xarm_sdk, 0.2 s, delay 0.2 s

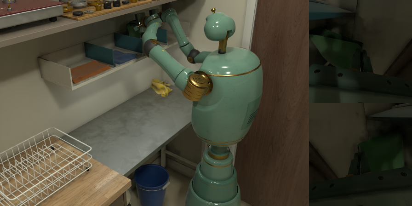R 696 -168 1437, 97 14 -22, -22 0 -98, 5. L 697 -61 1437, 97 -13 -22, 23 0 97, 5. Base. Camera -604 1369 1919, 54 -69 -48, -79 -61 -1
right.set_servo_cartesian([696.0, -168.5, 1437.2, -102.6, 1.8, -82.0])
right.set_gripper_position(41)
left.set_servo_cartesian([696.7, -60.9, 1437.1, 102.9, 1.8, 82.5])
left.set_gripper_position(38)
base.move(0.0, 0.0, 0.0)

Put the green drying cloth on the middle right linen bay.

right.set_servo_cartesian([674.2, -168.9, 1425.2, -108.6, 2.6, -82.1])
right.set_gripper_position(0)
left.set_servo_cartesian([673.5, -59.9, 1423.5, 108.9, 2.3, 82.7])
left.set_gripper_position(46)
base.move(0.2, -0.2, 0.0)
